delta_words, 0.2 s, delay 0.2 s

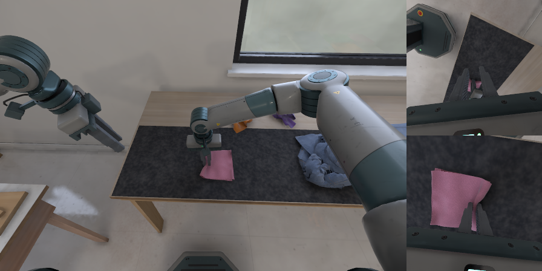R 17 646 404, 9 100 0, -100 9 3, 10. L -249 385 306, 23 97 12, -48 0 88, 28. Base. Head 0 49. Camera 663, 0 75 66, 100 0 0

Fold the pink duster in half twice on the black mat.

R right 1 down 3 tipaway 0 open 15 L right 0
